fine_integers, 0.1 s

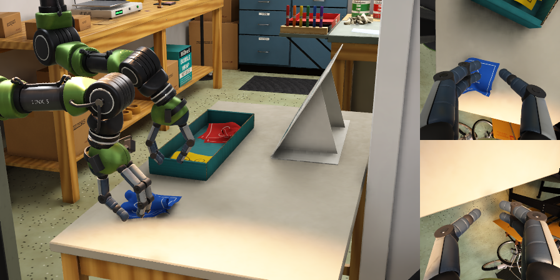R 506 -203 103, 43 -3 -90, 90 -7 43, 32, tips 0 -25 146, 12 24 147, -12 24 147. L 458 99 99, -3 -1 -100, 96 27 -3, 31, tips 0 25 145, 12 -24 147, -12 -24 147. Base. Camera 1007 -1136 621, -32 89 -34, 94 33 -1
50600,-20277,10324,20493,18905,4283,3225,0,-2513,14587,1152,2432,14702,-1152,2413,14666,45793,9896,9893,-18895,-24876,450,3109,0,2465,14534,1152,-2354,14675,-1151,-2354,14691,0,0,0

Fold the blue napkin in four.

50326,-20465,10464,18201,20620,3794,3272,0,-2527,14576,1151,2524,14698,-1151,2427,14669,46414,10483,9835,-20992,-23337,136,3127,0,2458,14539,1151,-2350,14684,-1151,-2335,14710,1,-17,-1
